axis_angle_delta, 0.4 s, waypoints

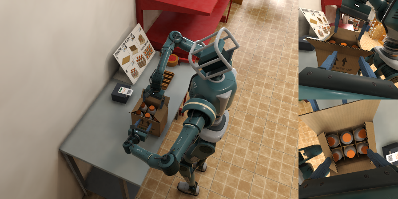R 358 111 1082, 9 14 -99, 100 -4 9, 110. L 349 255 1057, -3 -98 -21, -100 3 -1, 66. Base. Camera -48 1089 2432, 25 -58 -78, -92 -39 -1

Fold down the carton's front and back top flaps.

right position: 0.9 0.0 -0.4; rotation: 0.45 -0.89 -0.10 0.1
left position: 0.0 0.0 0.0; rotation: 0.96 0.26 0.07 0.2
base: 0.0 0.0 0.0
